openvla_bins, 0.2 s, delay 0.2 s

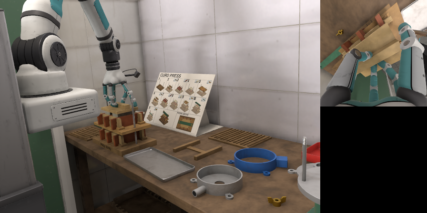R -183 -13 1257, 11 97 22, -78 22 -58, 21, tips 0 -19 147, 89 -29 145, 10 15 145, -10 15 146, -89 -29 145. Base. Camera 423, -9 -97 -21

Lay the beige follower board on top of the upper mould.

128 127 128 128 128 128 34 128 117 133 128 128 128 129 134 130 126 135 130 128 128 128 128 128 128
